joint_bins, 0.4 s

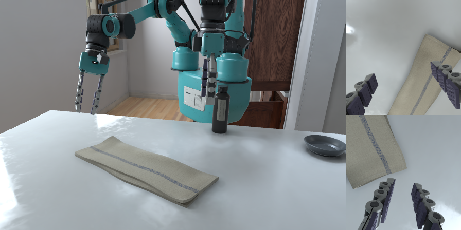R joints -32 64 105 0 68 136, 739 264 1131, 32 20 -93, 93 -27 26, 30. L joints 38 29 119 0 87 108, 488 530 1195, 4 3 -100, 56 83 5, 89. Torso joints 355. Camera 956 1047 1374, -54 -78 -32, -83 56 2

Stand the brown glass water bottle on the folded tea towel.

130 115 131 129 128 126 67 130 73 138 130 131 126 220 128
